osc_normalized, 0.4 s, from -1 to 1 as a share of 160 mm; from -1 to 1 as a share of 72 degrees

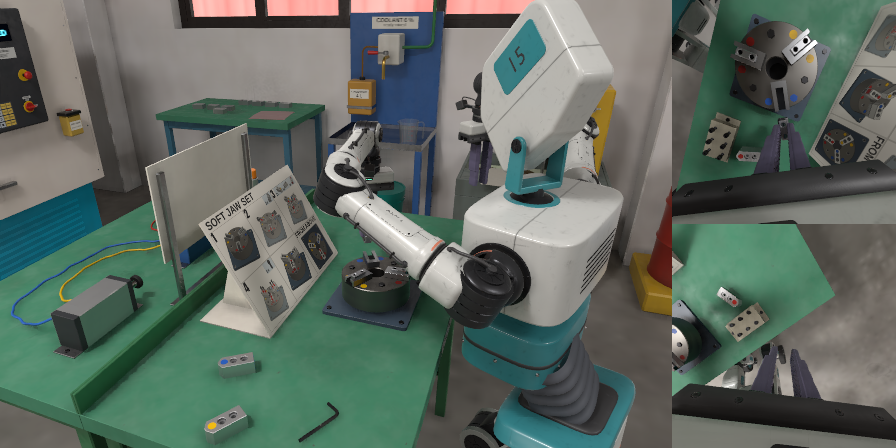R 329 -316 227, 0 0 -100, -38 -92 0, 24. L 482 -13 138, 0 0 -100, 63 77 0, 13. Base. Camera -234 885 697, 61 -67 -42, -74 -67 -2

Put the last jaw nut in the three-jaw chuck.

[0.000, 0.000, 0.000, 0.000, 0.000, 0.000, 0.62, -0.031, 0.031, -0.171, 0.000, 0.000, 0.000, 1.00, 0.000, 0.000, 0.000]
